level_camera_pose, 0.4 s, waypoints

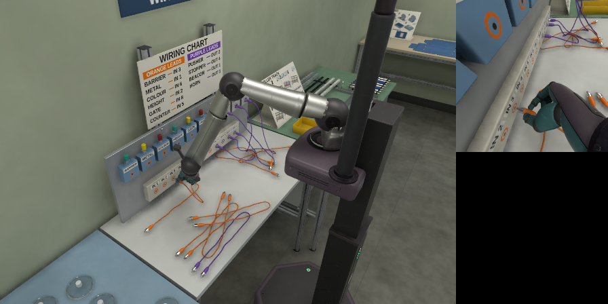R -219 974 1158, -62 77 14, 56 31 77, 2, tips 19 35 124, 16 59 125, 6 45 63, -10 43 55, -22 42 50. Base. Camera 1055, 0 58 82, 100 0 0
R445744539438577514556531577002t500500500i500500500m500500500r500500500l500500500 B500500500

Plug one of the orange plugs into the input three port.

R443743541438577513555531578000t500512496i502489496
